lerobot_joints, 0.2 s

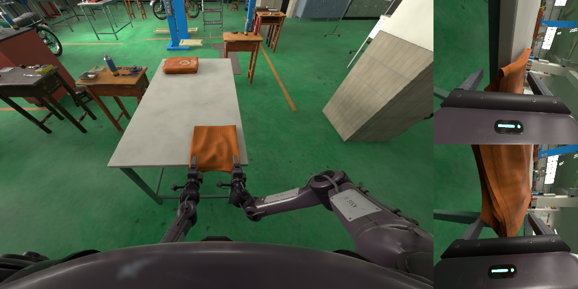R joints 50 23 -128 79 64 -55 -19, 531 -96 0, 94 1 -34, 34 0 94, 98. L joints -15 -2 -20 87 20 -2 89, 528 115 -5, 94 1 -34, 34 0 94, 98. Torso joints 788. Base. Head 0 52. Camera 130 -1 692, 62 0 -79, 0 -100 0
{"right_j1.pos": 49.7, "right_j2.pos": 23.2, "right_j3.pos": -127.7, "right_j4.pos": 78.8, "right_j5.pos": 63.6, "right_j6.pos": -55.4, "right_j7.pos": -18.7, "right_grip.pos": 89, "left_j1.pos": -15.1, "left_j2.pos": -2.0, "left_j3.pos": -19.5, "left_j4.pos": 86.6, "left_j5.pos": 20.4, "left_j6.pos": -1.6, "left_j7.pos": 89.3, "left_grip.pos": 89, "t1.pos": 787.7, "forward.pos": 0.0, "left.pos": 0.0, "turn_left.pos": 0.0, "pan.pos": 0.0, "tilt.pos": 51.6}

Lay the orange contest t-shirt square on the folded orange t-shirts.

{"right_j1.pos": 49.7, "right_j2.pos": 23.3, "right_j3.pos": -127.5, "right_j4.pos": 78.8, "right_j5.pos": 63.4, "right_j6.pos": -55.2, "right_j7.pos": -18.6, "right_grip.pos": 89, "left_j1.pos": -15.1, "left_j2.pos": -2.0, "left_j3.pos": -19.5, "left_j4.pos": 86.6, "left_j5.pos": 20.4, "left_j6.pos": -1.7, "left_j7.pos": 89.3, "left_grip.pos": 89, "t1.pos": 788.1, "forward.pos": 0.0, "left.pos": -0.1, "turn_left.pos": 0.0, "pan.pos": 0.0, "tilt.pos": 51.6}
